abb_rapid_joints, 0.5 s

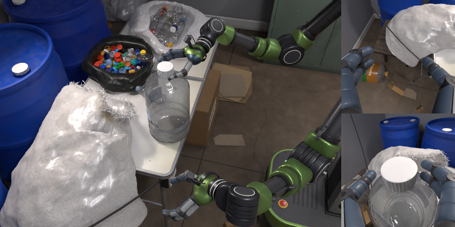R joints -21 31 86 61 -70 48, 722 158 352, 76 57 -31, 60 -80 1, 79, tips 0 -49 146, 12 48 147, -12 47 146. L joints 57 29 90 69 -106 49, 564 626 293, 81 12 -57, 14 -99 0, 88, tips 0 53 145, 12 -52 147, -12 -52 147. Torso joints 558. Camera 395 1069 1153, 23 -64 -73, -96 -29 -4
T_ROB_R: MoveAbsJ [-20.7,31.2,86.4,61.3,-69.7,48.2], vmax, fine, tool0;
T_ROB_R: g_MoveTo 79.0;
T_ROB_R: Set_thumb [0.0,-48.8,145.7];
T_ROB_R: Set_index [11.5,47.6,146.7];
T_ROB_R: Set_middle [-11.5,47.0,146.3];
T_ROB_L: MoveAbsJ [57.0,29.2,89.7,68.6,-106.0,48.8], vmax, fine, tool0;
T_ROB_L: g_MoveTo 87.7;
T_ROB_L: Set_thumb [0.0,52.8,145.4];
T_ROB_L: Set_index [11.5,-52.0,146.6];
T_ROB_L: Set_middle [-11.5,-51.9,146.6];
Set_torso [557.5];

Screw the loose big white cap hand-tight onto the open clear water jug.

T_ROB_R: MoveAbsJ [-15.6,37.2,73.9,75.9,-83.8,32.2], vmax, fine, tool0;
T_ROB_R: g_MoveTo 79.5;
T_ROB_R: Set_index [11.5,48.1,146.9];
T_ROB_R: Set_middle [-11.5,47.2,146.3];
T_ROB_L: MoveAbsJ [57.1,29.1,89.7,68.6,-106.0,48.8], vmax, fine, tool0;
T_ROB_L: g_MoveTo 87.9;
T_ROB_L: Set_thumb [0.0,52.7,145.2];
T_ROB_L: Set_index [11.5,-52.0,147.0];
T_ROB_L: Set_middle [-11.5,-52.0,147.0];
